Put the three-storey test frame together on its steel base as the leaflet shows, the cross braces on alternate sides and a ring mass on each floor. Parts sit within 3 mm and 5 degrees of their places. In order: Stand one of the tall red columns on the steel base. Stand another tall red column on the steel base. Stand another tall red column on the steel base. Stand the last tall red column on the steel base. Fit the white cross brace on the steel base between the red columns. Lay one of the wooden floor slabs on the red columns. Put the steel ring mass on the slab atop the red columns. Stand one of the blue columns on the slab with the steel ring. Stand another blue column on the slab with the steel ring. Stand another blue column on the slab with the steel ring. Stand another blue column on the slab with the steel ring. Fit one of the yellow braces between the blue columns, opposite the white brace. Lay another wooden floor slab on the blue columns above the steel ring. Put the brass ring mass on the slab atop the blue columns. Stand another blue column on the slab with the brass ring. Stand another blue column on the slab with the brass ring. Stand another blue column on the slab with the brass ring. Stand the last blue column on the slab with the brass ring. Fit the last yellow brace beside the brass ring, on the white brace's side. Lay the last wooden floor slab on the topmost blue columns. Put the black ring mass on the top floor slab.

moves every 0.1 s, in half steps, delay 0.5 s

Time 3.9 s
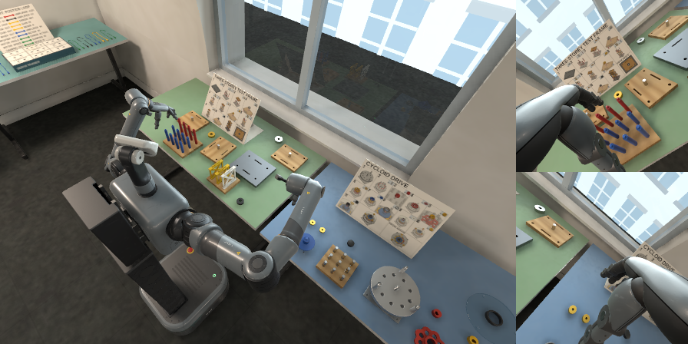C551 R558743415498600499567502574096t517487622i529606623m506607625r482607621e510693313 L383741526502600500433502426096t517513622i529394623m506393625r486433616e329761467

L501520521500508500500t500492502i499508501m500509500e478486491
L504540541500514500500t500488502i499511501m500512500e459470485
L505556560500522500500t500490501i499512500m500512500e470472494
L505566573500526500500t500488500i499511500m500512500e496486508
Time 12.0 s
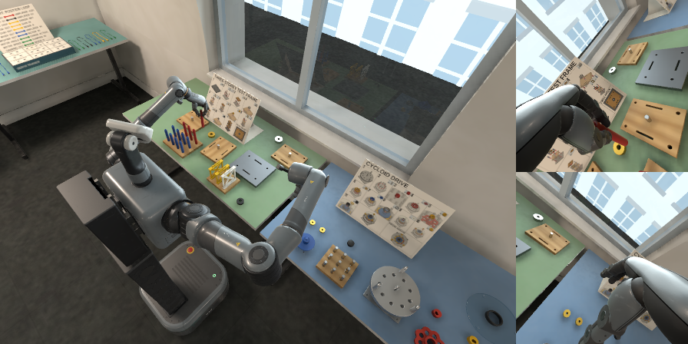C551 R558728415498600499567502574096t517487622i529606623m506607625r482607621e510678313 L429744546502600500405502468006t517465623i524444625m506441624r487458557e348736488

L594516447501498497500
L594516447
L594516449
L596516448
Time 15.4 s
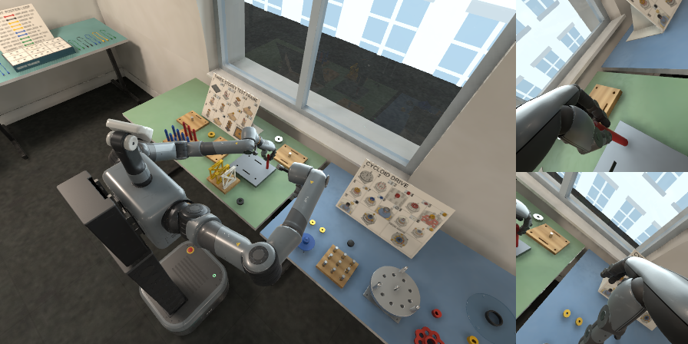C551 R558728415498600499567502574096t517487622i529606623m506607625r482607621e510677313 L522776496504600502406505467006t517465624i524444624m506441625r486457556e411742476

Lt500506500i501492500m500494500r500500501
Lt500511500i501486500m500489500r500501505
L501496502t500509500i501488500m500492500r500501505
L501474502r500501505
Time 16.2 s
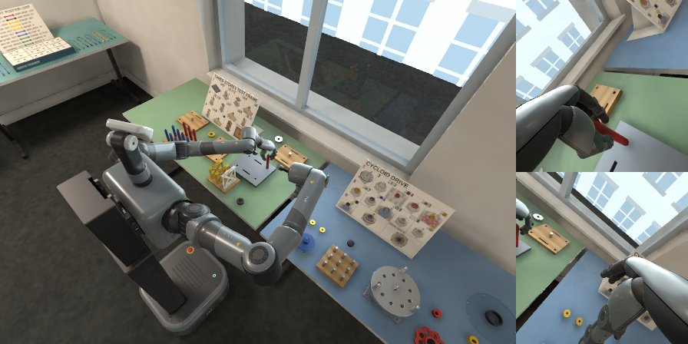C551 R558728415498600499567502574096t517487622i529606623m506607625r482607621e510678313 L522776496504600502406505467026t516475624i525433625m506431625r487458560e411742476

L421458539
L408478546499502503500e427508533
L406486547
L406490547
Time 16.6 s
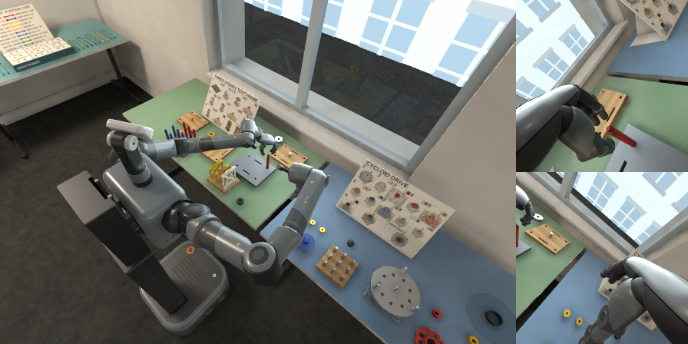C551 R558728415498600499567502574096t517487622i529606623m506607625r482607621e510678313 L520763498505600502406505466033t516478624i526428625m506429625r487460565e411739479

L404494547
L402496548
L402496548496500501500
L402498546
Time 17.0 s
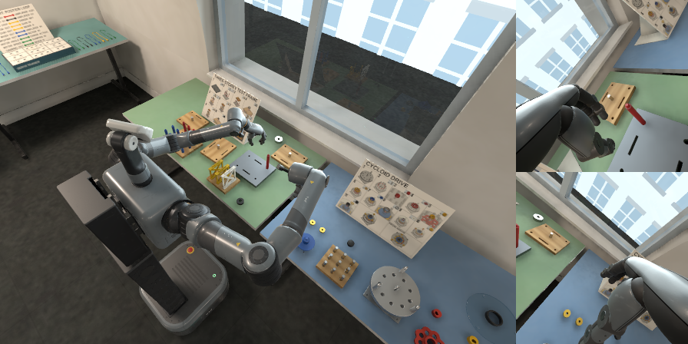C551 R558728415498600499567502574096t517487622i529606623m506607625r482607621e510678313 L503755506504600502406505467033t516478624i526428625m506429625r487460567e399740485

L402500546
L405498549
L408498550
L408500550499500503500
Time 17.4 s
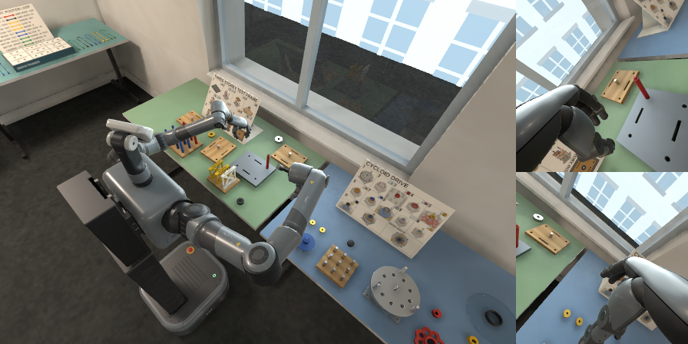C551 R558728415498600499567502574096t517487622i529606623m506607625r482607621e510678313 L482753516504600502406505467033t516478624i526428625m506429625r487460567e382742489

L405502549
L404502547
L404500547499502503500
L405502549
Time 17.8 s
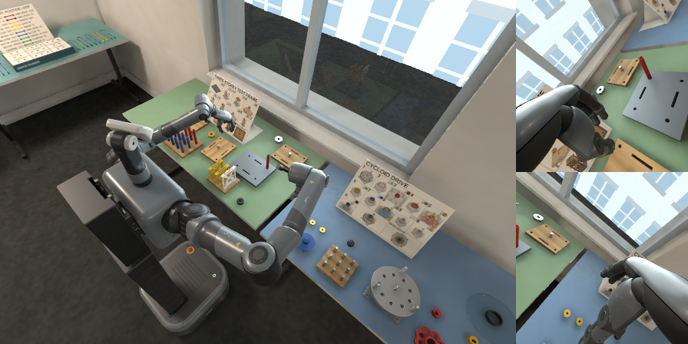C551 R558728415498600499567502574096t517487622i529606623m506607625r482607621e510678313 L461752527504600501406504467033t516478624i526428625m506429625r487460567e365743488

L406508551
L408510550
L409510548
L411512547
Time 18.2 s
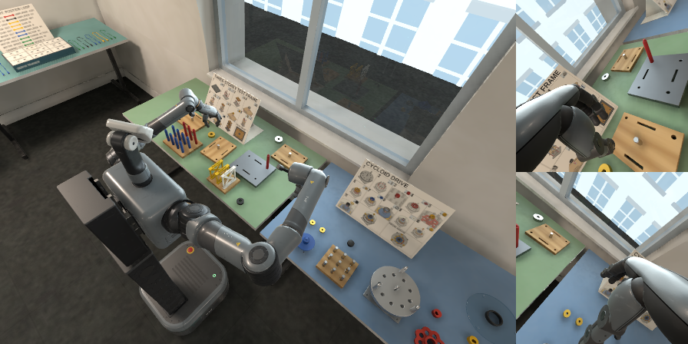C551 R558728415498600499567502574096t517487622i529606623m506607625r482607621e510678313 L440753537503600500405503468033t516478624i526428625m506429625r487460567e351741486

L411516547
L412524544499500503500
L419528542
L444534529
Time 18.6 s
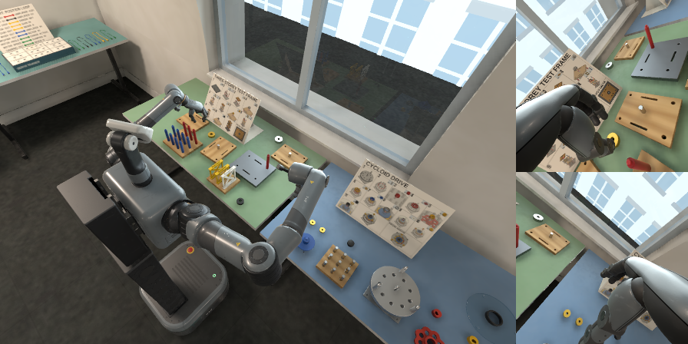C551 R558728415498600499567502574096t517487622i529606623m506607625r482607621e510678313 L419754548503600500405503468033t516478624i526428625m506429625r487460567e342739483

L471534515
L491522503
hold
hold
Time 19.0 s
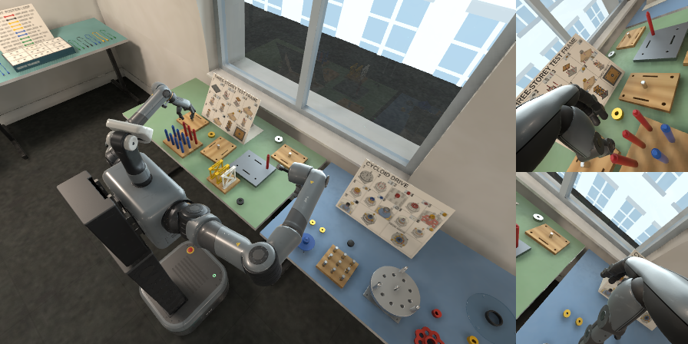C551 R558728415498600499567502574096t517487622i529606623m506607625r482607621e510678313 L400759558502600499405502468033t516478624i526428625m506429625r487460567e336737481

hold
L501532496t500497500i500503500m500504500
L500560494t500495500i500505500m500506500
L501562496i499505500
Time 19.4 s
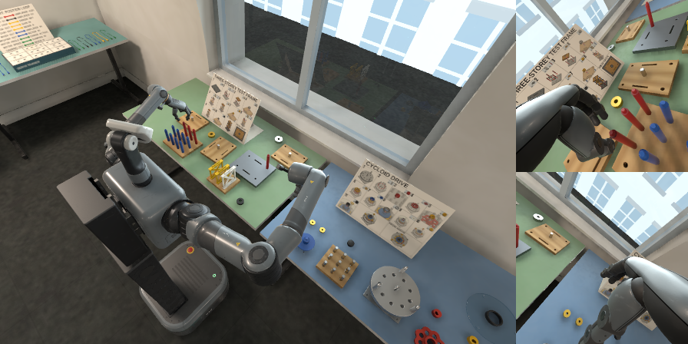C551 R558728415498600499567502574096t517487622i529606623m506607625r482607621e510678313 L394764561502600499405502468033t516478624i526428625m506429625r487460567e335738480

L499548498t500495500i499505500m500506500
L499528498t500496500i499505500m500506500
L500508500t500496500i499506500m500506500
Lt500496500i499506500m500506499
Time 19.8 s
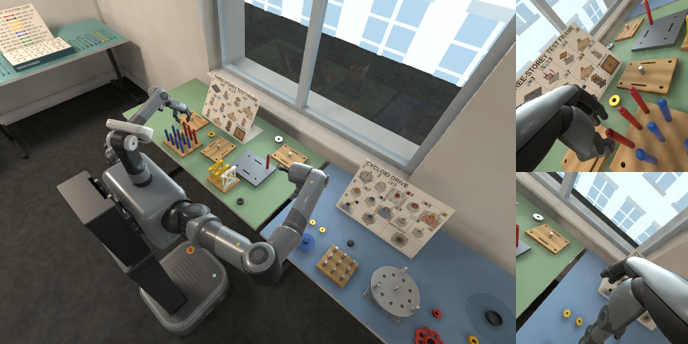C551 R558728415498600499567502574096t517487622i529606623m506607625r482607621e510678313 L394769560502600499405501468030t516477624i526430625m506430625r487460567e335739479

Lt500496500i499506500m500506499
Lt500496500i499506500m500506500
Lt500501500i499506500m500501500
Lm500499500
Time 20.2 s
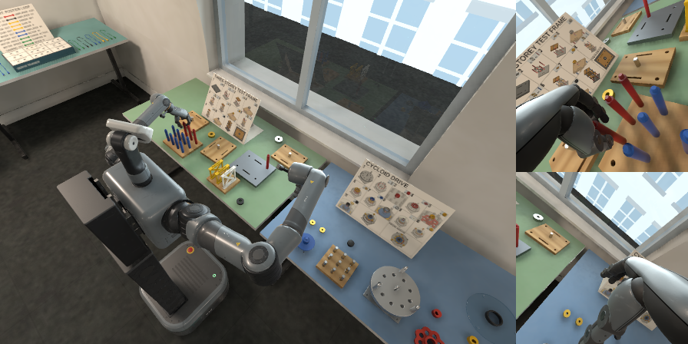C551 R558728415498600499567502574096t517487622i529606623m506607625r482607621e510678313 L394777560502600499405501468018t516471624i525436625m506438625r487460567e335742477

Lt501493498i500503499m500503498r500500499
Lt501487497i500503498m500505498r500500497
Lt501489497i500502498
L500498500t501489497i500504498m500505498r500500497
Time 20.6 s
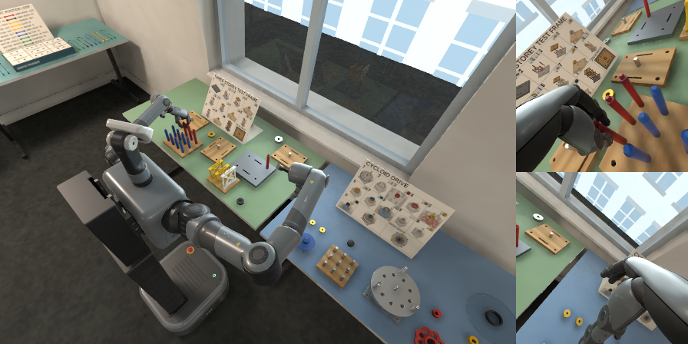C551 R558728415498600499567502574096t517487622i529606623m506607625r482607621e510678313 L394777560502600499405501468010t516469624i524442625m506443625r487460567e335742477

L500488500r500500497
L500476500r500500497
L497462499r500500497
L499448496
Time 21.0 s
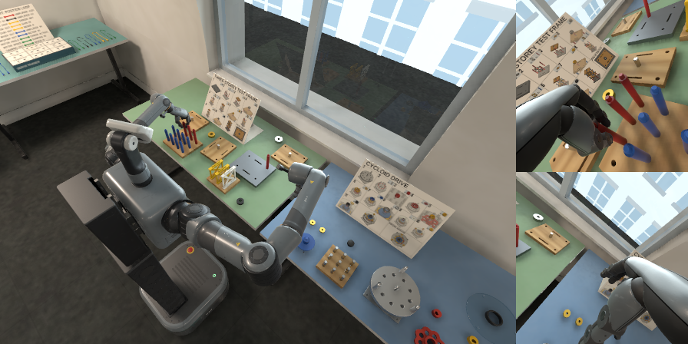C551 R558728415498600499567502574096t517487622i529606623m506607625r482607621e510678313 L394777560502600499405501468008t517468624i524444625m506443625r487460565e335742477

L501430497t501489497i500505498m500507497r500500497
L502416499t501488497i500506498
L500408500t501487496m500508496r500499498
L504406499r500499498
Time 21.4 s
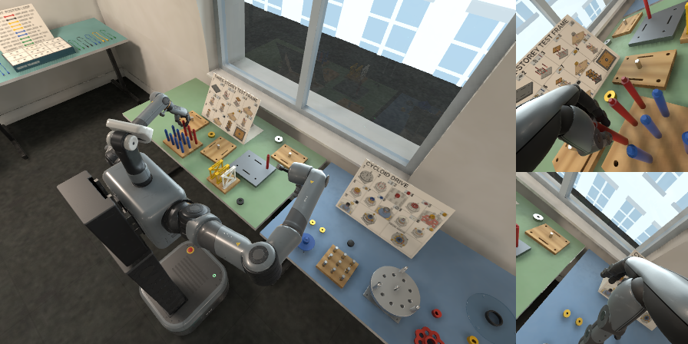C551 R558728415498600499567502574096t517487622i529606623m506607625r482607621e510678313 L394774560502600499405502468008t517467623i524444625m506443625r487460561e335742477

L515420488
L526438482r500499499
L517466488
L507490495
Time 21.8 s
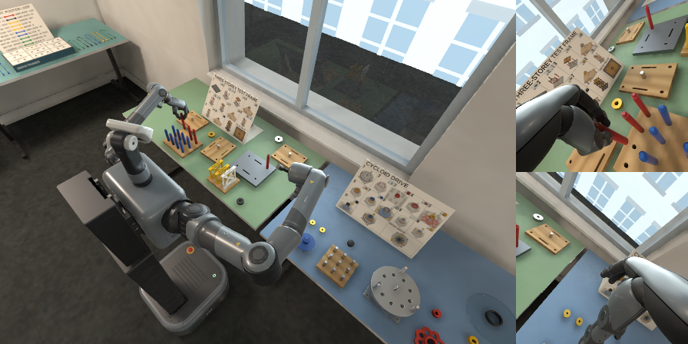C551 R558728415498600499567502574096t517487622i529606623m506607625r482607621e510678313 L394758560502600500405502468007t517467623i524444625m506443625r487460558e334737480

hold
hold
L523500481
L552502460
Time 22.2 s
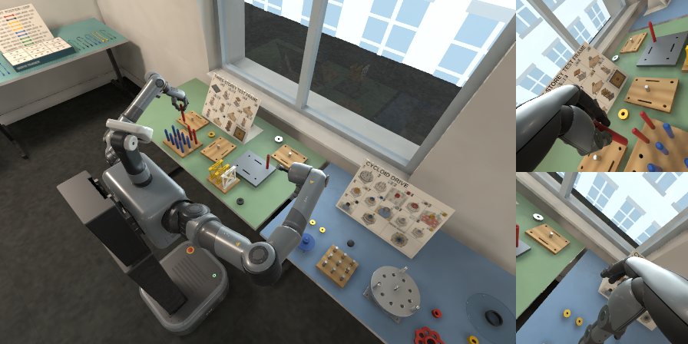C551 R558728415498600499567502574096t517487622i529606623m506607625r482607621e510678313 L398742558502600500405502468007t517467623i524444625m506443625r487458557e335731484

L573506444
L585506435
L587506435499498498500
L587506435
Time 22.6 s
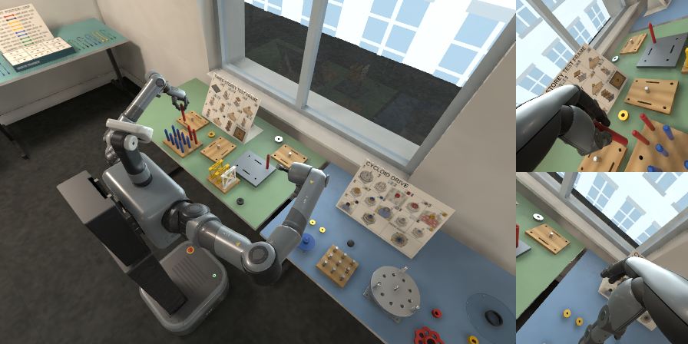C551 R558728415498600499567502574096t517487622i529606623m506607625r482607621e510678313 L398742557502600499405501468007t517467623i524444625m506443625r487458557e335731484

L588504432
L590504431
L590506431502500499500
L588506432
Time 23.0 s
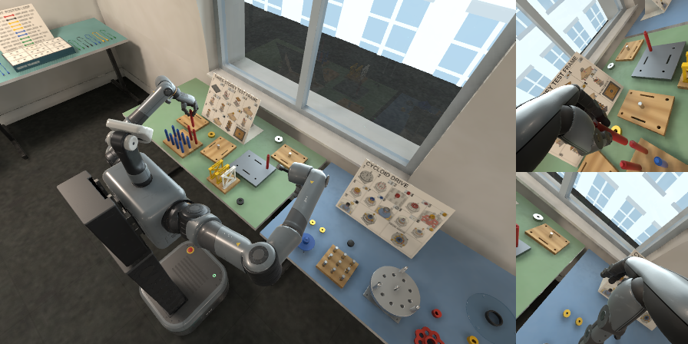C551 R558728415498600499568502574096t517487622i529606623m506607625r482607621e510678313 L415743545502600499405501468007t517467623i524444625m506443625r487458557e337734483

L586506433
L586506433
L587508435
L589508434
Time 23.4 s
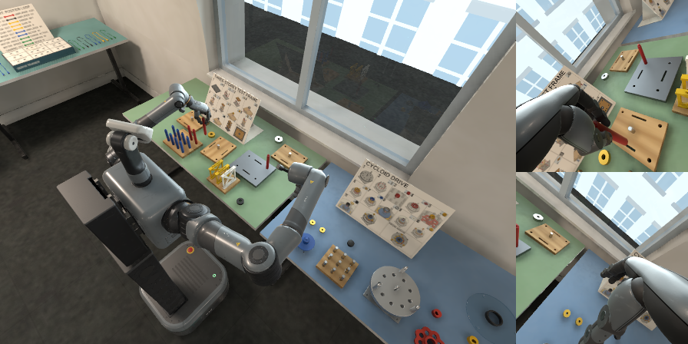C551 R558728415498600499567502574096t517487622i529606623m506607625r482607621e510678313 L434744530502600499406502467007t517467623i524444625m506443625r487458557e342736485

L589512434e574516505
L588516432501500497500
L588518432
L588520432
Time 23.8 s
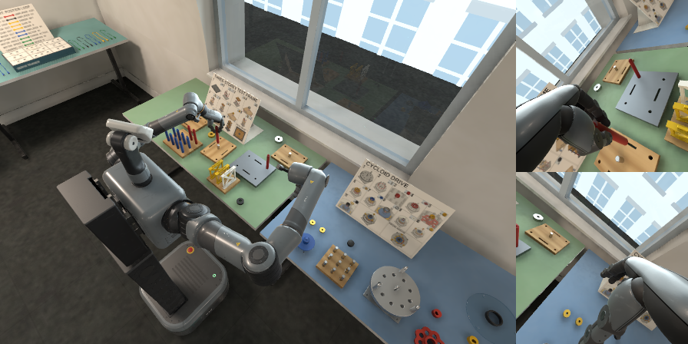C551 R558728415498600499567502574096t517487622i529606623m506607625r482607621e510678313 L454746515502600500406502467007t517467623i524444625m506443625r487458557e353738488

L586524433
L586528433
L586536437502498499500
L581544441
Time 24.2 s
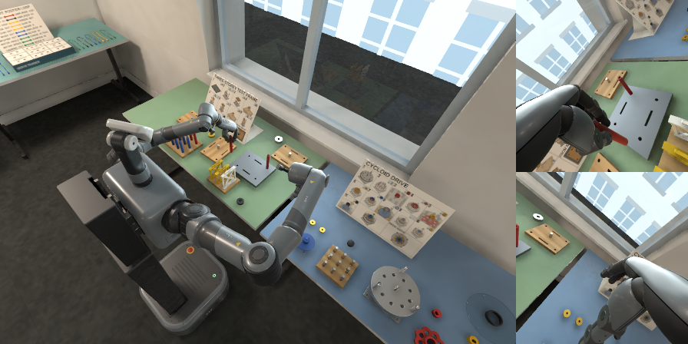C551 R558728415498600499567502574096t517487622i529606623m506607625r482607621e510678313 L471749502502600500406502467007t517467623i524444625m506443625r487458557e369741490

L563558452
L544568467
L520560484
L503546497
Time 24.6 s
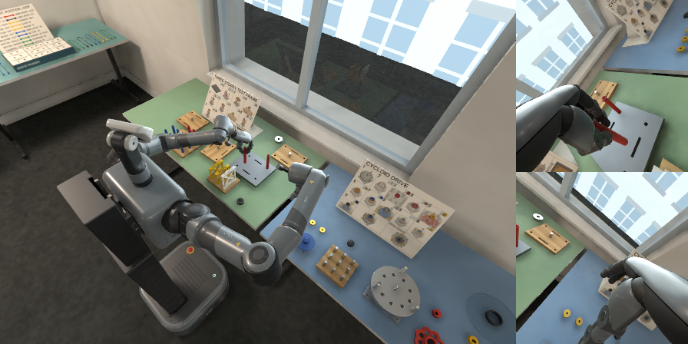C551 R558728415498600499568502574096t517487622i529606623m506607625r482607621e510678313 L493755486502600500406502467007t517467623i524444625m506443625r487458557e386742488

L497526503499500498500
L499508503t500488496m500508496r500499500
hold
hold
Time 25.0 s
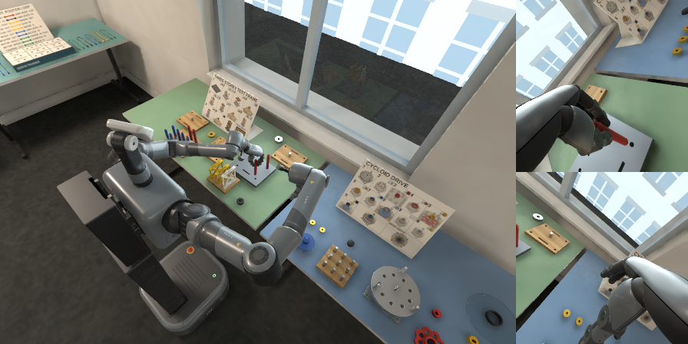C551 R558728415498600499568502574096t517487622i529606623m506607625r482607621e510678313 L506767476502600501406502466007t517467623i524444625m506443625r487458557e398745482

L497500503
L496502506
L497508503
L498512501
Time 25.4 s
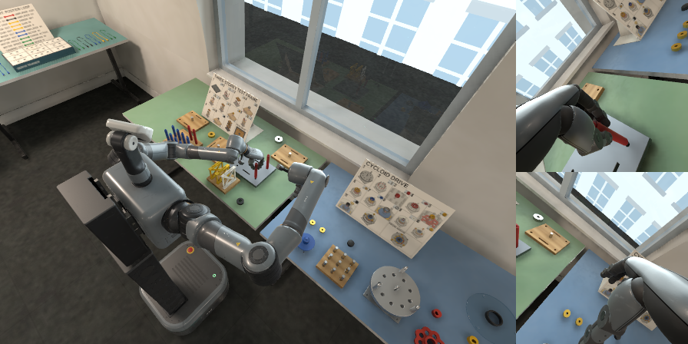C551 R558728415498600499567502574096t517487622i529606623m506607625r482607621e510678313 L506772476503600501406503466007t517467623i524444625m506443625r486457557e397747480

L500514500
L500514500
L500514500
L500512500
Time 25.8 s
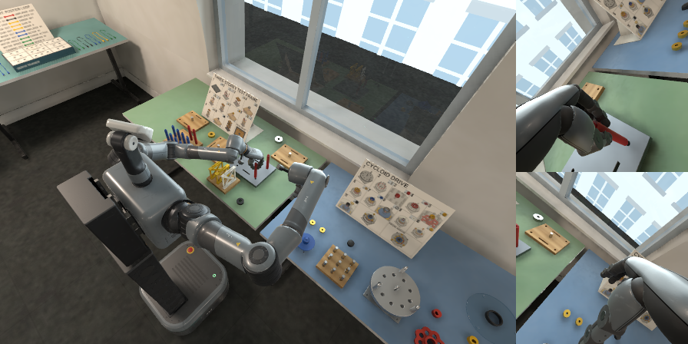C551 R558728415498600499567502574096t517487622i529606623m506607625r482607621e510678313 L505773477503600501406503466007t516467623i524444624m506443625r486457557e396748481

hold
L500504500
hold
hold
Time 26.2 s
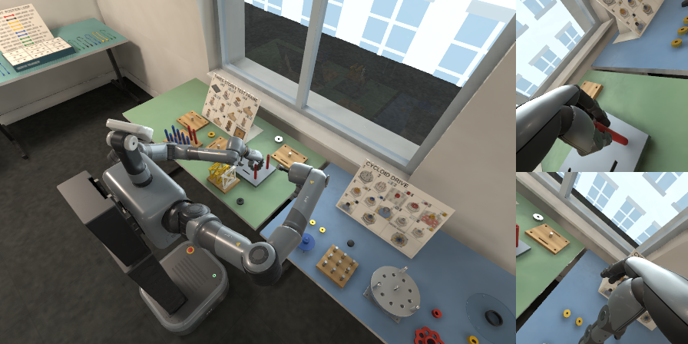C551 R558728415498600499567502574096t517487622i529606623m506607625r482607621e510678313 L505776477503600501406503466007t516467623i524444624m506443625r486457557e395749480

Lt500491498i500504499m500506498
L498502501t500497499i500501499m500502499
Lt500501500i500499500m500499500
L499502503t500501500i500498500m500499500
Lt500502500i500498500m500498500
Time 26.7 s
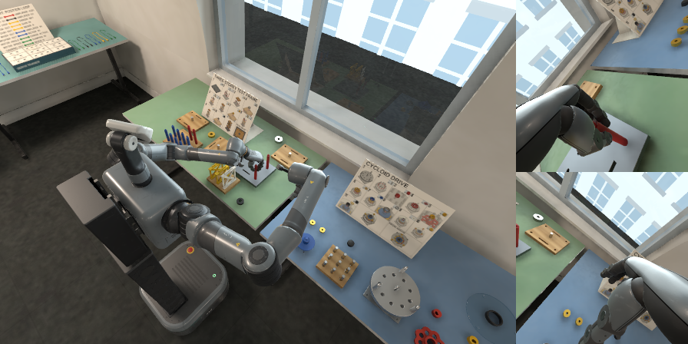C551 R558728415498600499567502574096t517487622i529606623m506607625r482607621e510677313 L505777477503600501406503466007t516467623i524444624m506444624r486457557e395749480

Lt500502500i500497500m500497500
L500500500t500505500i501493500m500492500r500501501
L500494500t500511500i501486500m500487500r500501505
L500470500t500508500i501488500r500503507
L496444501t500504500r500502507
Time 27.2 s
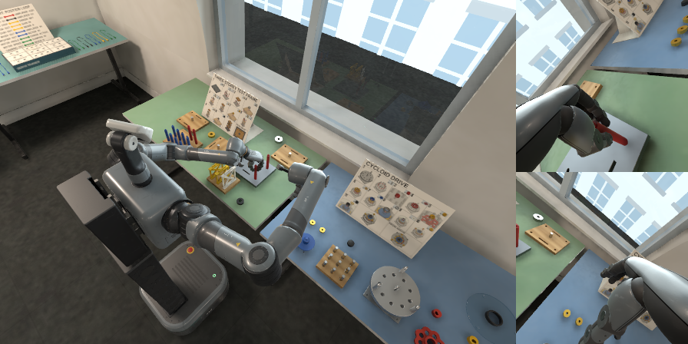C551 R558728415498600499567502574096t517487622i529606623m506607625r482607621e510678313 L505777477503600501406503466010t516469623i524443624m506442625r486457557e395749480

L483424511i500498500m500498500r500501505
L466418525r500500503
L445432541r500500502e462478531
L425454557e437484531
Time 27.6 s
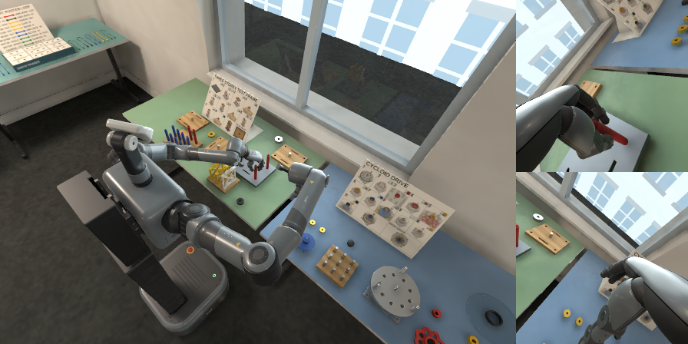C551 R558728415498600499567502574096t517487622i529606623m506607625r482607621e510678313 L505777477503600501406503466022t516474624i525436624m506435625r487458558e395749480

L415472565
L414480567
L412488568499502503500
L412494568
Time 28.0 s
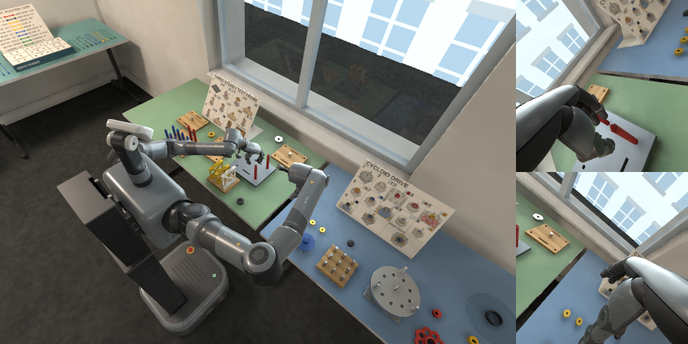C551 R558728415498600499567502574096t517487622i529606623m506607625r482607621e510678313 L502762480503600501406503466033t516478624i526428624m506428625r487460565e395745483

L411496566
L410498564498500501500
L409502565
L407504567
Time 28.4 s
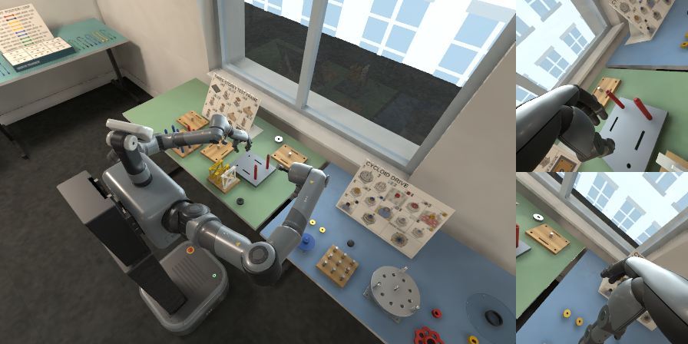C551 R558728415498600499567502574096t517487622i529606623m506607625r482607621e510678313 L484754493503600501406504466033t516478624i526429624m506428625r487460566e379743489

L407504567
L407502567
L410502564499500503500
L412504563
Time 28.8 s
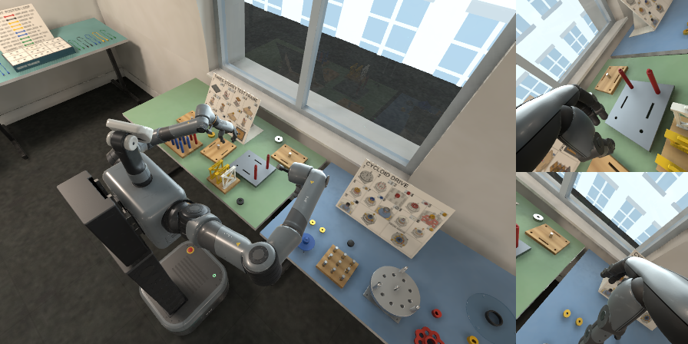C551 R558728415498600499567502574096t517487622i529606623m506607625r482607621e510678313 L465753507503600500406503467033t516478624i526429624m506428625r487460566e361741489

L412506563
L412506563
L410510564
L412516563
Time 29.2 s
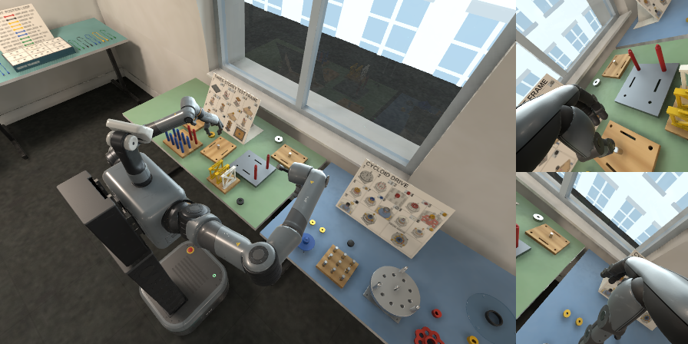C551 R558728415498600499567502574096t517487622i529606623m506607625r482607621e510678313 L444754522503600500406503467033t516478624i526429624m506428625r487460566e344738485

L416524562499502503500
L424532559
L447538542
L473538520
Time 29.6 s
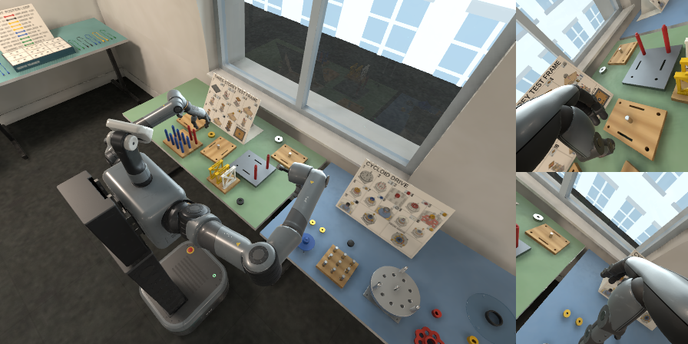C551 R558728415498600499567502574096t517487622i529606623m506607625r482607621e510678313 L425755536502600499405502467033t516478624i526429624m506428625r487460566e334735481

L491522505
L498506501
hold
hold
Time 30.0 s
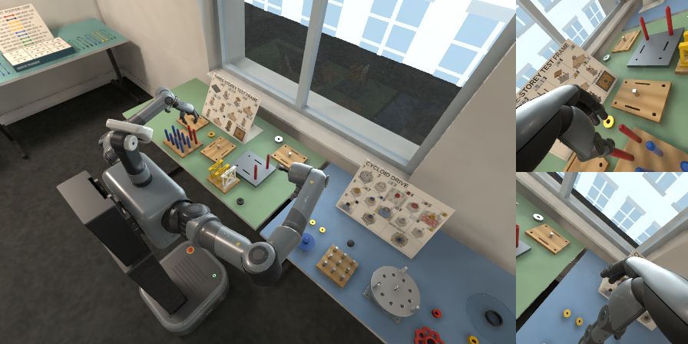C551 R558728415498600499567502574096t517487622i529606623m506607625r482607621e510678313 L406760550502600499405501468033t516478624i526429624m506428625r487460566e331734478

L502526499t500497500i500502500m500503500
L504552499501500497500t500495500i500504500m500505500
L504558499m500505500
L499546498t500496500i500504500m500505500
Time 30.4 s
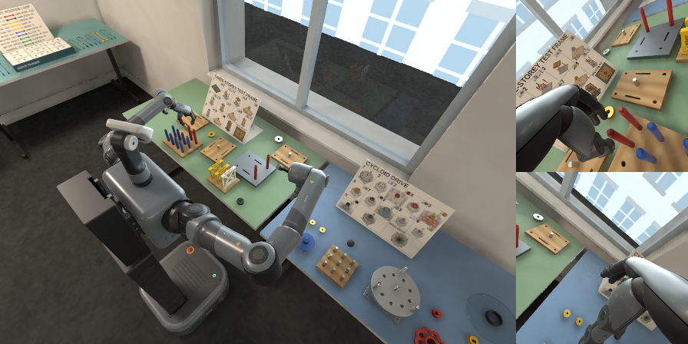C551 R558728415498600499567502574096t517487622i529606623m506607625r482607621e510678313 L403765553501600499405501468033t516478624i526429624m506428625r487460566e330736478

L499524498t500496500i500504500m500505500
Lt500496500i500504500m500505500
Lt500496500i500504500m500506500
L500500500t500496500i500504500m500506500
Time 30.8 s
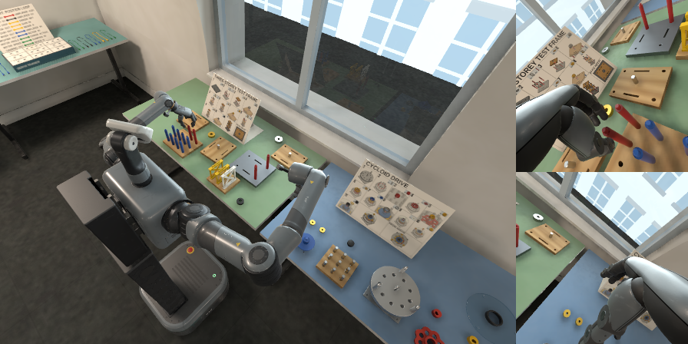C551 R558728415498600499567502574096t517487622i529606623m506607625r482607621e510678313 L403770552502600499405502468029t516476624i526430624m506431625r487460566e331738476

Lt500496500i500504500m500506500
Lt500496500i500505500m500506500
Lt500501500i500505500m500500499
Li500505500m500500499
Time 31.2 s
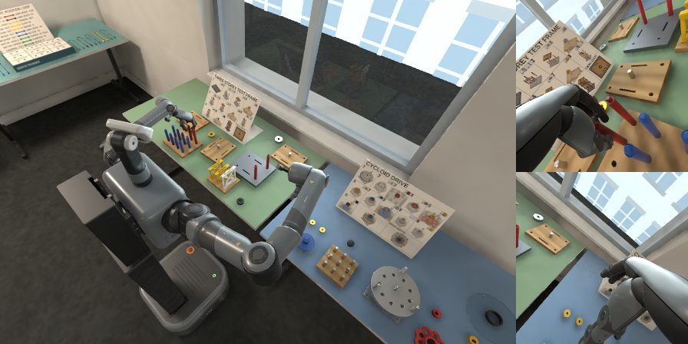C551 R558728415498600499567502574096t517487622i529606623m506607625r482607621e510678313 L403777552502600499405502468018t517471624i525435624m506437625r487460566e331740475

Li500505500
Lt501494499i500501500m500504499
Lt501489498i500501499m500506499r500500498
Lt501488497m500505498r500500497
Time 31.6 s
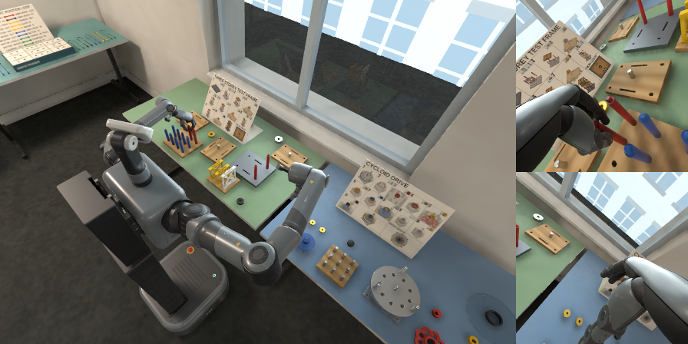C551 R558728415498600499567502574096t517487622i529606623m506607625r482607621e510678313 L403777552502600499405502468011t517468624i525440625m506442626r487460566e331740475

Lt501489497i500503498m500506498
Li500504498m500506497r500500497
Lr500500497
hold
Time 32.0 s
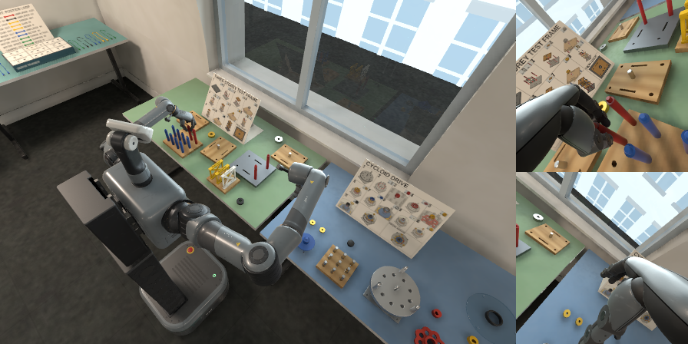C551 R558728415498600499567502574096t517487622i529606623m506607625r482607621e510678313 L403777552502600499405502468010t517470624i524444625m506442625r487460566e331740475

L502490499r500500497
L503480501499498503500
L510468503
L520460503500502500500t500491497r500499498
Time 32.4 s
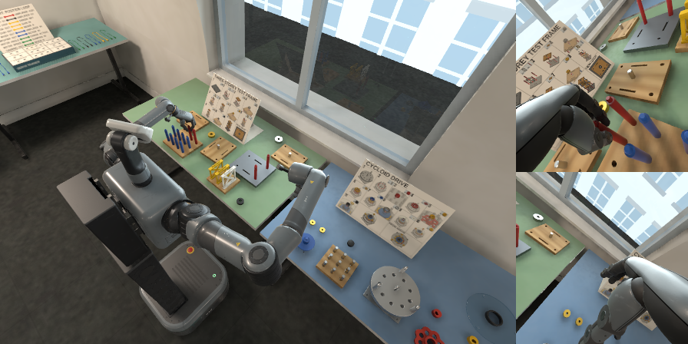C551 R558728415498600499567502574096t517487622i529606623m506607625r482607621e510678313 L403777552502600499405502468007t517467624i524443624m506442625r487460563e331740475

L538462505t500490497i500504499m500507497r500499498
L553468506500504500500t500488497i500505499
L540482505t501487496m500508496r500499499
Lr500499499
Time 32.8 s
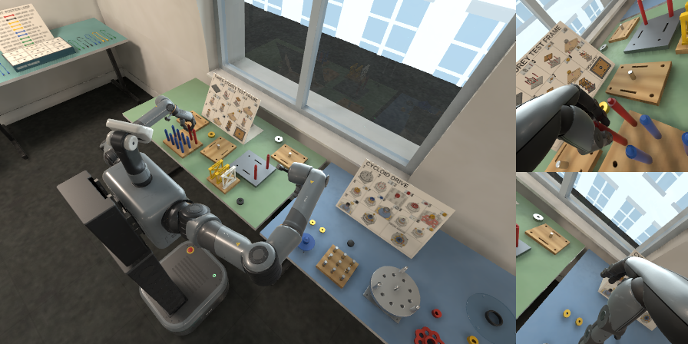C551 R558728415498600499567502574096t517487622i529606623m506607625r482607621e510678313 L403775552502600499405501468007t517467624i524443624m506443625r487460560e331739476

L500498500i500505498
hold
hold
hold
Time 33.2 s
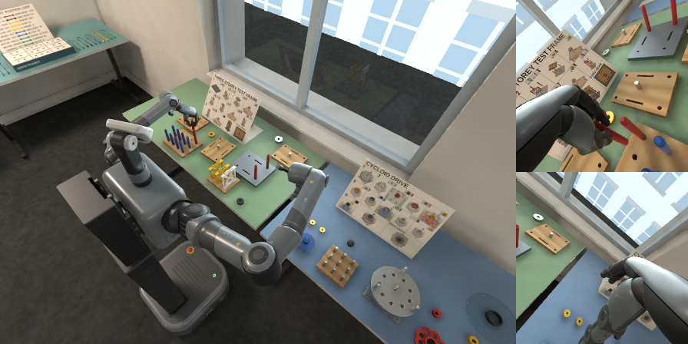C551 R558728415498600499567502574096t517487622i529606623m506607625r482607621e510678313 L411767553502600499405501470007t517467624i524443624m506443625r487459558e336737481

L528498488500502500500
L558496477500504500500
L580492469502506499500
L597490461501508497500
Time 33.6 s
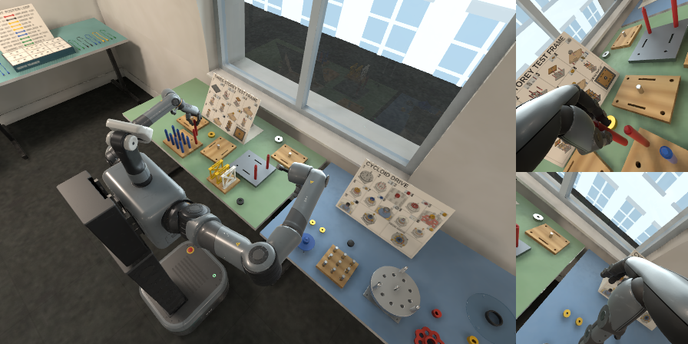C551 R558728415498600499567502574096t517487622i529606623m506607625r482607621e510678313 L413766554501600499405501470007t517466624i524443624m506443625r487458557e337736482

L602490459501508497500
L602490459500508500500
L600492458500508500500
L599494456501508497500
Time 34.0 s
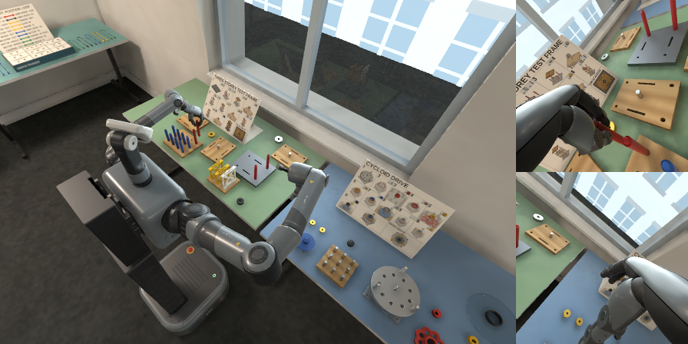C551 R558728415498600499567502574096t517487622i529606623m506607625r482607621e510678313 L419766551501600499404501471007t517466624i524443624m506443625r487458557e339737483

L601496457501508497500
L602496459501508497500
L598496460501508497500
L598498458499508498500
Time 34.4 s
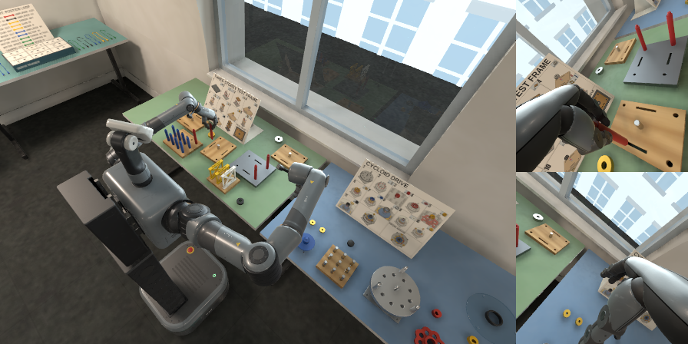C551 R558728415498600499568502574096t517487622i529606623m506607625r482607621e510678313 L441764543502600499403502477007t517466624i524443624m506443625r487458557e350739487

L598502458499508498500
L598508460502508499500
L589520464502506499500t500488496m500509496r500499499
L573530472501506497500
